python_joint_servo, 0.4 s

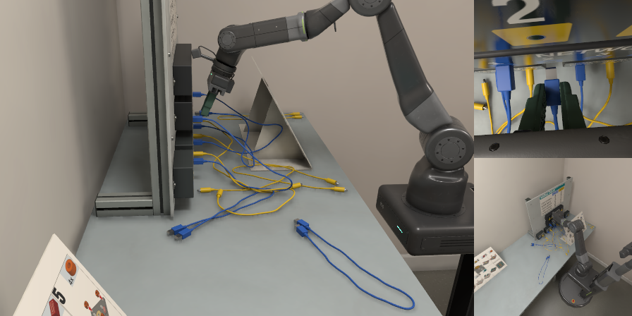R joints 17 40 63 8 56 -20, 683 -228 185, 39 0 -92, 0 -100 0, 15. Torso joints 437. Base. Camera 713 1087 613, -9 -91 -40, -100 9 2
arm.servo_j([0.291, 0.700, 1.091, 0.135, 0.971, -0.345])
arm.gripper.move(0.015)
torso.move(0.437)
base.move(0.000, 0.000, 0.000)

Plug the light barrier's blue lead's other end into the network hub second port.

arm.servo_j([0.289, 0.702, 1.089, 0.136, 0.967, -0.344])
arm.gripper.move(0.000)
